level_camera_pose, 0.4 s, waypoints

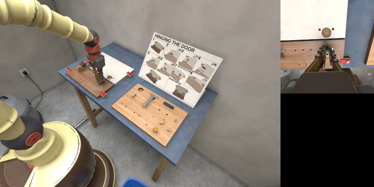R -234 614 640, 0 100 0, 78 0 -63, 10. Base. Camera 642, 2 76 65, 100 -2 0
R442653410500600500578500437010 B500500500

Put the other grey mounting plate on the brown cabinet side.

R442655410500600500578500437000
